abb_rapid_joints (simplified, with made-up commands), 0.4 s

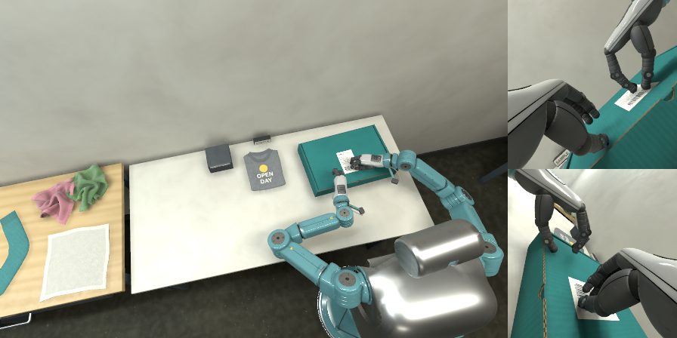R joints 69 27 -47 97 70 -54 -11, 603 -13 93, 20 36 -91, 44 79 42, 7, tips 16 35 125, 21 57 125, 4 56 125. L joints 71 40 -75 132 -9 -81 76, 566 91 99, 64 -10 -77, -76 12 -64, 28, tips 15 -25 124, 21 -68 125, 4 -68 125. Torso joints 176. Base. Camera 110 503 1344, 43 -4 -90, -20 -98 -5
T_ROB_R: MoveAbsJ [68.9,27.0,-47.2,96.8,69.7,-54.0,-11.4], v10, fine, tool0;
T_ROB_R: g_MoveTo 6.7;
T_ROB_R: Set_thumb [16.5,34.7,124.9];
T_ROB_R: Set_index [20.9,56.5,125.1];
T_ROB_R: Set_middle [3.9,56.3,125.1];
T_ROB_L: MoveAbsJ [71.4,39.5,-75.3,131.7,-8.8,-80.6,76.4], v10, fine, tool0;
T_ROB_L: g_MoveTo 28.3;
T_ROB_L: Set_thumb [15.0,-24.8,124.1];
T_ROB_L: Set_index [20.6,-68.0,125.3];
T_ROB_L: Set_middle [4.0,-68.2,125.2];
Set_torso [175.6];
Set_base [0.0,0.0,0.0];

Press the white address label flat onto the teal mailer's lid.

T_ROB_R: MoveAbsJ [68.9,25.9,-47.8,96.2,68.8,-53.8,-10.9], v20, fine, tool0;
T_ROB_R: g_MoveTo 7.1;
T_ROB_R: Set_thumb [16.1,34.5,125.3];
T_ROB_R: Set_index [20.9,56.6,125.1];
T_ROB_R: Set_middle [3.9,56.2,125.1];
T_ROB_L: MoveAbsJ [71.2,39.6,-75.5,131.4,-9.0,-80.3,76.5], v10, fine, tool0;
T_ROB_L: g_MoveTo 35.5;
T_ROB_L: Set_thumb [15.0,-17.8,125.1];
T_ROB_L: Set_index [20.6,-68.1,125.2];
T_ROB_L: Set_middle [4.1,-68.2,125.1];
Set_base [-0.2,0.0,0.0];
